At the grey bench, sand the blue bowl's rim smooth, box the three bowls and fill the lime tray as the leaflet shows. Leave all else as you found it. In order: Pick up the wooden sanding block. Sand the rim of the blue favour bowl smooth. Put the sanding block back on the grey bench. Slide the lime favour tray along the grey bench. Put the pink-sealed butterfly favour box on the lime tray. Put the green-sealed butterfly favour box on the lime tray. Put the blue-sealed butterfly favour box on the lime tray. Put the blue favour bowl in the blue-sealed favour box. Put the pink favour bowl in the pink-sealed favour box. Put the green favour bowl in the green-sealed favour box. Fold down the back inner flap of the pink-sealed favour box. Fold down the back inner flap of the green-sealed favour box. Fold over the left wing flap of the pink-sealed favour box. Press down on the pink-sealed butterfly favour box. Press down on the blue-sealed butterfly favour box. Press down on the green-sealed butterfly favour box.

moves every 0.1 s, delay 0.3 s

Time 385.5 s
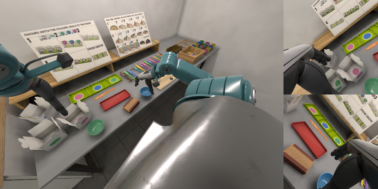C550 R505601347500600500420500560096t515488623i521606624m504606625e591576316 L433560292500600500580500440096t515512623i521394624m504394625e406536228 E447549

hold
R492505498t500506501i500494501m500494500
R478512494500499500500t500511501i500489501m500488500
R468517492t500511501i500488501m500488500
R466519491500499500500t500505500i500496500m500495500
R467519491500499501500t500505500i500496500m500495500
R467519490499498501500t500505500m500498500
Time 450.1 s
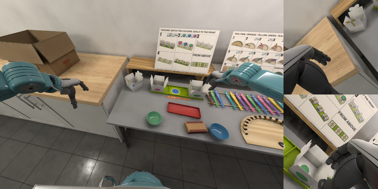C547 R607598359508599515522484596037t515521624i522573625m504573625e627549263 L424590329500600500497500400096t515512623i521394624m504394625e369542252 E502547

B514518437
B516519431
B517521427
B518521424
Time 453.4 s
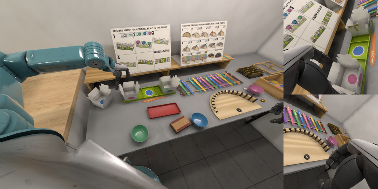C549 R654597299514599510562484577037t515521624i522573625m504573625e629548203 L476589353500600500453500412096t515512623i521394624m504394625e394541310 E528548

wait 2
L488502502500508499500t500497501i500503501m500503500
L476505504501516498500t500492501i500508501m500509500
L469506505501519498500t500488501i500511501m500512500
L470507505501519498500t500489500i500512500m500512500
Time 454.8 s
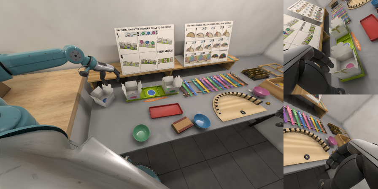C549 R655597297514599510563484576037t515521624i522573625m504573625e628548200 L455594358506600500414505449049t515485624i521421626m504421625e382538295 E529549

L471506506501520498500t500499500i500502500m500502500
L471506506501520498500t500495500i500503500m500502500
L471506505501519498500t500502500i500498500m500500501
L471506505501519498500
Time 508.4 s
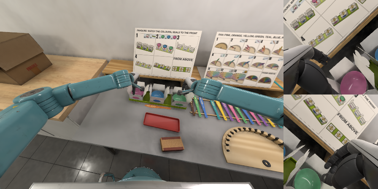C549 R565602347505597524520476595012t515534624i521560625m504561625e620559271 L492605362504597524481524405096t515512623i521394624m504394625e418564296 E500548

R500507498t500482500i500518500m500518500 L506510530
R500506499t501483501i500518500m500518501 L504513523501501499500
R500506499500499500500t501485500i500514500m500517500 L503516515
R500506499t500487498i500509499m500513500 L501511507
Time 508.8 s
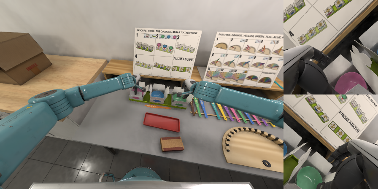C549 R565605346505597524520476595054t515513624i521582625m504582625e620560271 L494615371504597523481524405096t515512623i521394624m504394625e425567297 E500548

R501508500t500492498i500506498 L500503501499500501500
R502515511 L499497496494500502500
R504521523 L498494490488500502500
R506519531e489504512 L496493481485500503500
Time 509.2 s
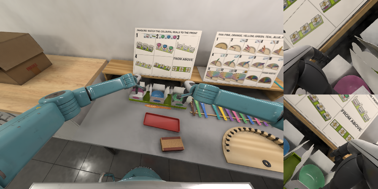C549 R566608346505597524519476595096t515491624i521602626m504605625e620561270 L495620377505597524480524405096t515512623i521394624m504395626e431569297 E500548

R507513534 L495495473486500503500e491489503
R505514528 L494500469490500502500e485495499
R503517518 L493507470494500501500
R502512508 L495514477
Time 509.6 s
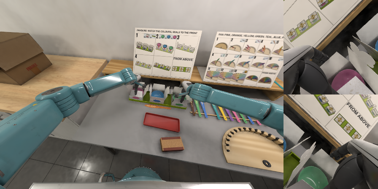C549 R568615356505597524519476595096t515488623i521601626m504606625e617564273 L494618371502600507479507402096t515512623i521394624m504394625e430566298 E500548

R501504502499500500500 L497517485
R499498495494500501500 L499512493
R497494489488500503500 L500501498
R496492481485500503500 L500478500
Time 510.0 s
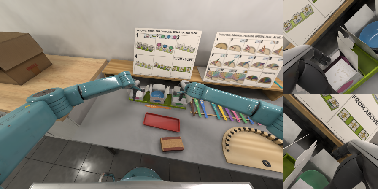C549 R569620362505597524519476595096t515488623i521601626m504606625e613566276 L492621361500600500479500402096t515512623i521394624m504394625e424566297 E500548

R495494474486500503500 L499456500
R495500469490500502500 L494446496e488473506
R495507470495500501500 L487450489e481474502
R495514477498500500500 L475465480
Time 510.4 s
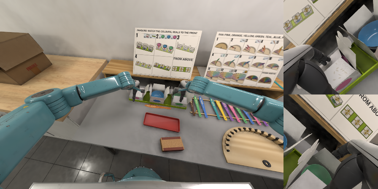C549 R567619356501600507520493598096t515488623i521601626m504606625e614563277 L491618359500600500479500402096t515512623i521394624m504394625e423566297 E500548

R496517485 L463482471
R498512493 L456494466
R499501498 L455498465
R500478500 L455501464
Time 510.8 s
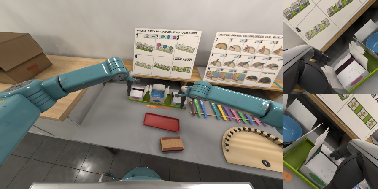C549 R565623345500600500520500598096t515488623i521601626m504606625e616563274 L483600353500600501479501402096t515512623i521394624m504394625e414557297 E500548

R499457501 L456501464e455493465
R493449502501500500500 L455501464
R484454504503500499500e494484514 L458501467
R468471508506500498500e482494523 L473501479
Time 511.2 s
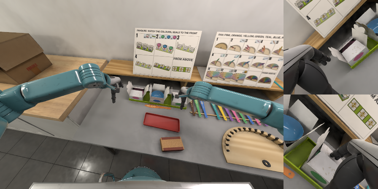C549 R565618344500600501520499598096t515488623i521601626m504606625e617563273 L465599338500600501479501402096t515512623i521394624m504394625e395557286 E500548

R454488512508500498500e469505529 L490501492
R446498514509500498500e460512531
R445500514510500498500e457511529
R445501513510500498500
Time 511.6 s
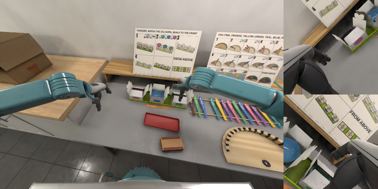C549 R555602346502600507520493598096t515488623i521601626m504606625e615557279 L451599327500600501479501402096t515512623i521394624m504394625e380553271 E500548

R449500512509500498500
R468500508506500499500
R489500503
hold
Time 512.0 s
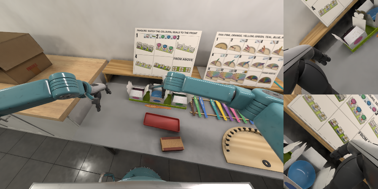C549 R533602353504598520519479596096t515488623i521601626m504606625e597562291 L451599327500600500479500402096t515512623i521394624m504394625e380553271 E500548

hold
hold
hold
R500500500
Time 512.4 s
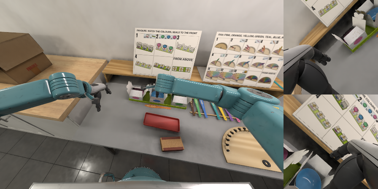C549 R527602354505597524519476595096t515488623i521601626m504606625e589564294 L451599327500600500479500402096t515512623i521394624m504394625e379553271 E500548

hold
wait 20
R503519502
R506535505500501500500e500513495
R508533516e498509497
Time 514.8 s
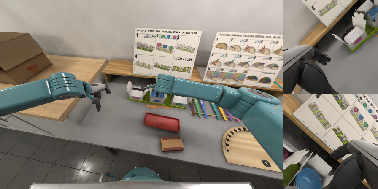C549 R527602354505597524519476595096t515488623i521602625m504606625e589564294 L451599327500600500479500402096t515512623i521394624m504394625e380553271 E500548

R508519527500501501500
R507512531
R506511530500500500500
R505514523
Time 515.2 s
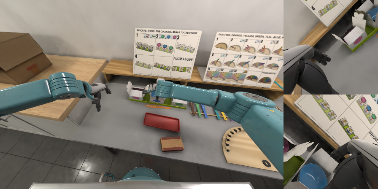C549 R530613359505597524520476595096t515488623i521602625m504606625e589567293 L451599327500600500479500402096t515512623i521394624m504394625e380553271 E500548

R503516514
R501511506
R500503501499500500500
R499497496494500502500
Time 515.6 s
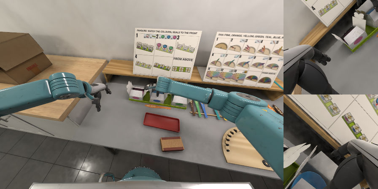C549 R532619370505597523521477595096t515488623i521602625m504606625e585568294 L451599327500600500479500402096t515512623i521394624m504394625e380553271 E500548

R498493489488500503500
R496493480485500503500e504489504
R494495473486500503500
R493500470491500502500
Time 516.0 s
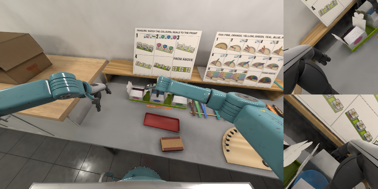C549 R532620369504598517521482596096t515488623i521602625m504606625e584569294 L451599327500600500479500402096t515512623i521394624m504394625e380553271 E500548

R494507471495500501500
R495514477
R497516486
R499512493
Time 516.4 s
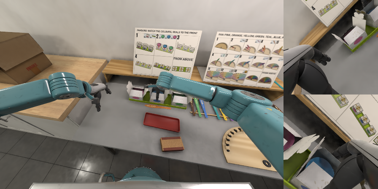C549 R530618359500600502521498598096t515488623i521602625m504606625e586566294 L451599327500600500479500402096t515512623i521394624m504394625e380553271 E500548

R500501498
R500478499
R499457501499499500500e504478507
R497450502500495500500e505474508
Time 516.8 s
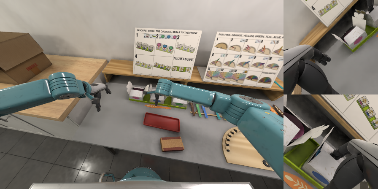C549 R528624352500600500521500598096t515488623i521602625m504607625e587570292 L451599327500600500479500402096t515512623i521394624m504394625e380553271 E500548

R493457502500491500500e504479506
R488474502500486500500e501486505
R483488504500482500500
R481497504500480500500
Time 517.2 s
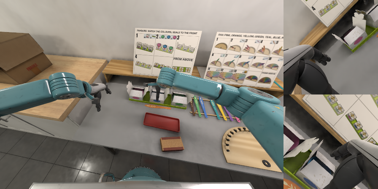C549 R528610352500600500519500598096t515488623i521602625m504606625e589563294 L451599327500600500479500402096t515512623i521394624m504394625e380553271 E500548

R480498505500480501500
R480499505500480501500
R480500505500480501500
R480500504500481501500
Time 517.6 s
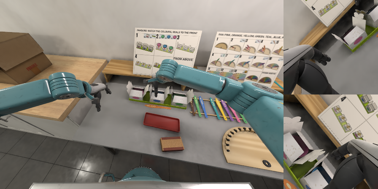C549 R521603353500600500495500600096t515488623i521603625m504606625e589559296 L451599327500600500479500402096t515512623i521394624m504394625e380553271 E500548

R480500504500481501500
R480500505501480501500
R480500505501480501500
R481499505500481501500
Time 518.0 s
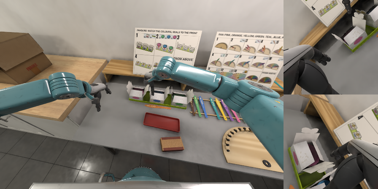C549 R512602356499600500463500593096t515488623i521603625m504606625e586559297 L451599327500600500479500402096t515512623i521394624m504394625e380553271 E500548

R482499504500482501500
R488500503500488501500
hold
hold
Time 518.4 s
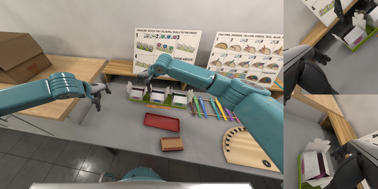C549 R504602358498600499438499579096t515488623i521603625m504606625e581558299 L451599327500600500479500402096t515512623i521394624m504394625e380553271 E500548

hold
hold
hold
hold
hold
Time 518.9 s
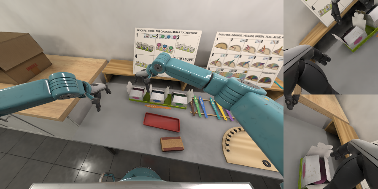C549 R501602358497600499433499574096t515488623i521603625m504606625e578558299 L451599327500600500479500402096t515512623i521394624m504394625e380553271 E500548

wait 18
Rt499513502i500504499m500489501
Rt499514502i501492502m500487501
Rt500514501i501486503m500489500
Rt501511500i501486503m500493499
Ri500486502
Ri499486501
Rt500501500
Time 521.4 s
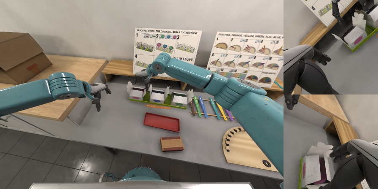C549 R501602358497600499433499574079t515501625i522597627m504594626e578558299 L451599327500600500479500402096t515512623i521394624m504394625e380553271 E500548

Ri499493500
Ri500496499
Ri500497499
Ri500497499
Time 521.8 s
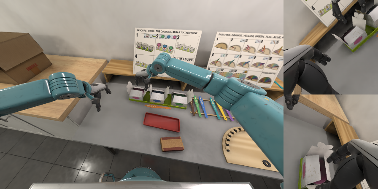C549 R501602358497600499433499574062t515508625i522580628m504591625e578558299 L451599327500600500479500402096t515512623i521394624m504394625e380553271 E500548

Ri500496499
Ri500495499
R501510500500500502500i500496499e504503498
R504527501500500507500i500497499
R503534505500501509500i500498499
R499527511500501507500
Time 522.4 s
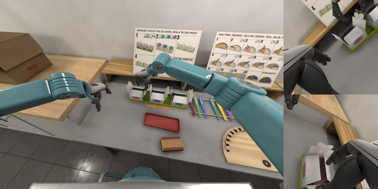C549 R501602358497600499433499574058t515508625i521572627m504591625e578558299 L451599327500600500479500402096t515512623i521394624m504394625e380553271 E500548

R493517512500500500500
R490513507501500491500
R490511503502500484500
R490511501502500482500
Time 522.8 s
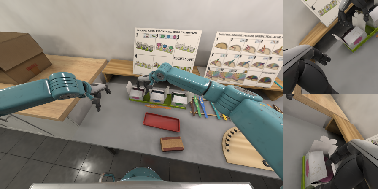C549 R502613360488599499434493575057t515508625i521569626m504591625e579565297 L451599327500600500479500402096t515512623i521394624m504394625e379553271 E500548

R490510501502500481500
R490511501502500481500t499500500
R487508502502500486500
R483504503501500495500
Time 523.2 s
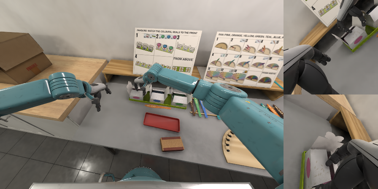C549 R498619363506600500433504574057t516508625i521569625m504591625e568563300 L451599327500600500479500402096t515512623i521394624m504394625e380553271 E500548

R485502504500500504500
R492502503499500513500
R499503501499500519500
R502502501498500521500e528512497
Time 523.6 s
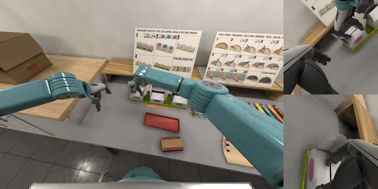C549 R494622363525597502435515575057t515508625i521569625m504591625e554561300 L451599327500600500479500402096t515512623i521394624m504394625e380553271 E500548

R501502501499500516500
R500501501499500508500
R499490499
R501470499500500498500t502501500
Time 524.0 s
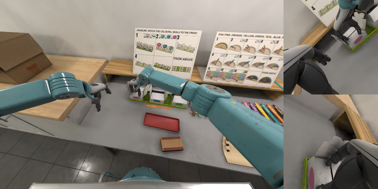C549 R491623364502600500433501574057t515508625i521569625m504591625e560565299 L451599327500600500479500402096t515512623i521394624m504394625e379553271 E500548

R497455501501500497500
R488453502500500497500t501501500
R474466505
R460487508e454482500
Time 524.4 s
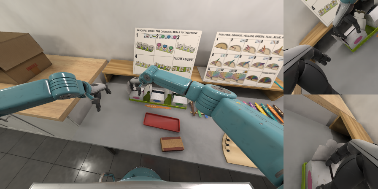C549 R491618364496600500433498574057t515508625i521569625m504591625e564564300 L451599327500600500479500402096t515512623i521394624m504394625e380553270 E500548

R464511507e455490496
R482530504501500500500
R506534500
R525523495
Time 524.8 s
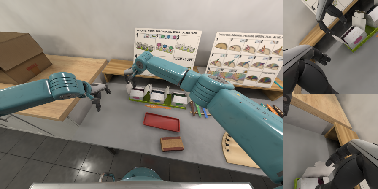C549 R481604366498600499433499574056t516508625i521569625m504591625e553555302 L451599327500600500479500402096t515512623i521394624m504394625e380553271 E500548

R534513494
R531512493
R522516495
R514520497
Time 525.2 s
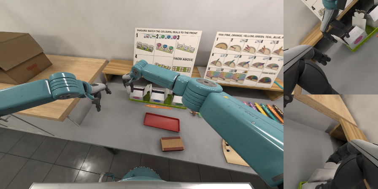C549 R479615367499600500433499574056t516508625i521569625m504591625e551559301 L451599327500600500479500402096t515512623i521394624m504394625e380553271 E500548

R508518499i499498500
Ri499497499
R503493500i499495499
R506473499t499500500i499494499
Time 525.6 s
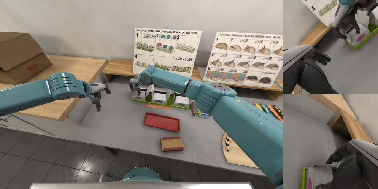C549 R491621364498600500433499574057t516508625i521570626m504591625e562563300 L451599327500600500479500402096t515512623i521394624m504394625e380553271 E500548

R513459497i500493499
R521457494i500497499
R530466492i501502500
R539477490i500504501
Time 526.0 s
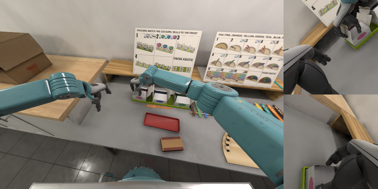C549 R492621364498600500433499574057t516508625i521569625m504591625e565562300 L451599327500600500479500402096t515512623i521394624m504394625e380553271 E500548

R544487489
R547494488
R547498488499501500500i500501500e542496483
R547500488
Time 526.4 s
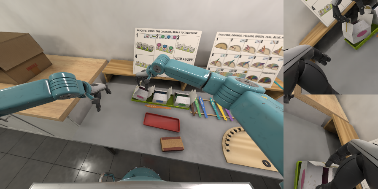C549 R502605361498600501433498574055t515508625i521566625m504591625e579557300 L451599327500600500479500402096t515512623i521394624m504394625e380553271 E500548

R547500488
R547500487
R537500490
R519500495
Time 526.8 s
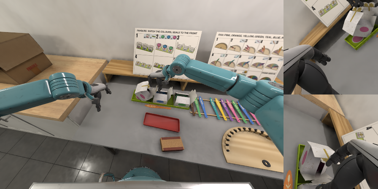C549 R524603356498600500434498575057t515508625i521569625m504591625e597556293 L451599327500600500479500402096t515512623i521394624m504394625e380553271 E500548

hold
hold
hold
L507505518499499496500t500493501i500503501m500503500
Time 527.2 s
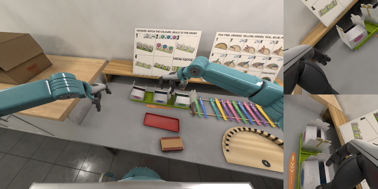C549 R538603352498600500434498575057t515508625i521569625m504591625e608555285 L451599327500600500479500402096t515512623i521394624m504394625e379554271 E500548

L514511536498498493500t500487501i500508501m500508500
L518514544498497491500t500485501i500511501m500512500
L518513544498497491500t500487500i500512500m500512500
L518512544498497490500t500487500i500511500m500512500
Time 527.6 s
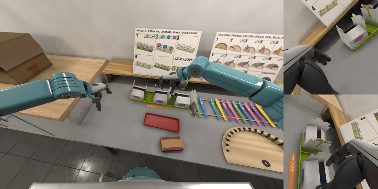C549 R539603352498600500434499575057t515508625i521569625m504591625e609555285 L452600330502600499480500402096t515510623i521395624m504394625e381554272 E500548

L518513544499497490500t500493500i500511500m500512500e525509521
L517514544499497491500t500495500i500501500m500501500e526508520
L517513544499497491500t500490500i500503500m500501500e530508520
L518512545499497490500t500499500m500503500
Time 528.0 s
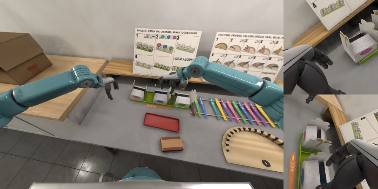C549 R539603352498600500434499575057t515508625i521569625m504591625e608555285 L459605345513599496483498401072t515495624i521408626m504407625e390559281 E500548

L518515541499497491500t500501500i500504500
L515523525t500503500i500504500m500505500
L512531509501499498500t500494500m500501500
L509535500t501484498i500508499m500504499
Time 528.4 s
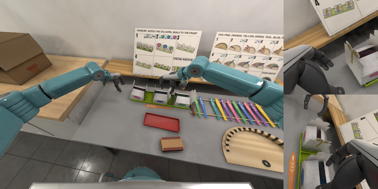C549 R539602351498600500434499575057t515508625i521569625m504591625e608555285 L467610364527596494487497401055t515485624i521415626m504413625e403562290 E500548

L510535498t500498500i500502500m500502500
L512526498500500500500t500506500i500499500
L513516498
L511507498
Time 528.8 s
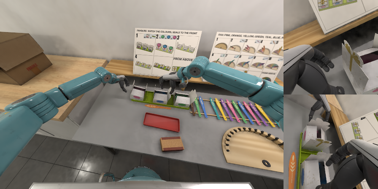C549 R539603352498600500434499575057t515508625i521569625m504591625e609555285 L474623372534594493489497401045t515480624i521421625m504418625e413568292 E500548

L509503498
L508500498
L508500498t500501500
L508500498
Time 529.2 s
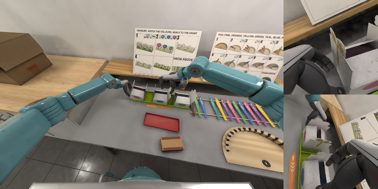C549 R539603351498600500434499575057t515508625i521569625m504591625e608555285 L479631371534594493489497401050t515485624i521420625m504420625e417572292 E500548

L507500499
L505500499e501497502
L501499500
L495498501
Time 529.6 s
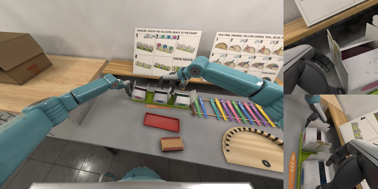C549 R539603352498600500434499575057t515508625i521569625m504591625e608555285 L482631371534594493489497401051t515486624i521420625m504420625e419573293 E500548

L489496502
L486487502
L486478503
L487472503
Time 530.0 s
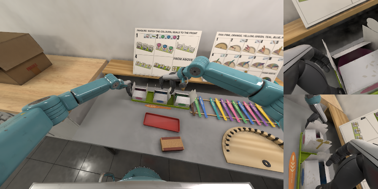C549 R539603351498600500434499575057t515508625i521569625m504591625e608555285 L483630370534594493489497401051t515486624i521420625m504420625e419572293 E500548

L487473503
L492483501
hold
hold
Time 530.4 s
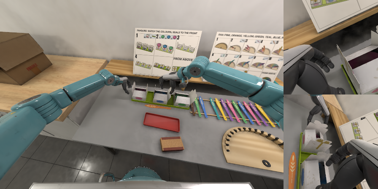C549 R539602351498600500434499575057t515508625i521569625m504591625e609555285 L477622372534594494489497401051t515486624i521420625m504420625e414568293 E500548

hold
R480500504 L486483500501500504500
R459500508500499500500 L472466500502500509500
R449500510e463500525 L462459500502500512500
